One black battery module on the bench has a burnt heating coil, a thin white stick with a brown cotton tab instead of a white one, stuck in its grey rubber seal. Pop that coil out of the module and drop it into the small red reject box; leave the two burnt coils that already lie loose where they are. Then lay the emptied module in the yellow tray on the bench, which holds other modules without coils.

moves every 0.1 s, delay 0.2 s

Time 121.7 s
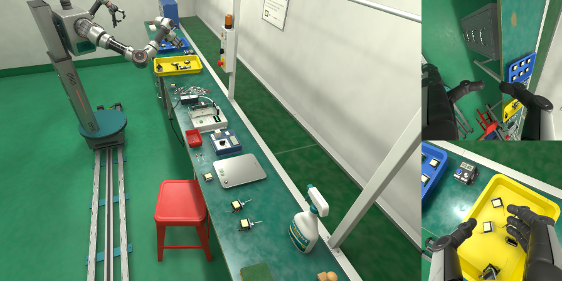C542 R429679733536584541575500433055t500463645i523535646m500535646r477535646e378668641 L287667860557582504582443507024t500522629i523402634m500480630r477398630e193673841

hold
hold
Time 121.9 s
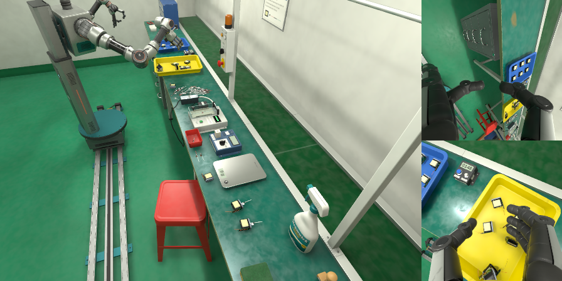C542 R429679733536584541575500433055t500463645i523535646m500535646r477535646e378668641 L287667860557582504582443507024t500522629i523402634m500480630r477398630e193673841

hold
hold
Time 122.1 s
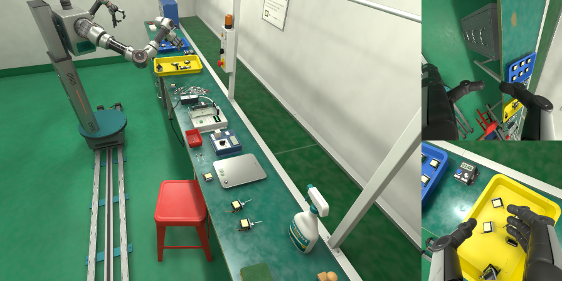C542 R429679733536584541575500433055t500463645i523535646m500535646r477535646e378668641 L287667860557582504582443507024t500522629i523402634m500480630r477398630e193673841

hold
hold
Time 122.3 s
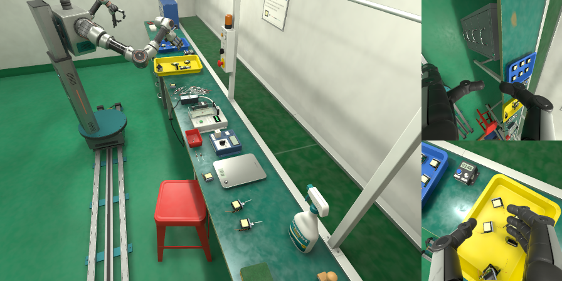C542 R429679733536584541575500433055t500463645i523535646m500535646r477535646e378668641 L287667860557582504582443507024t500522629i523402634m500480630r477398630e193673841

done
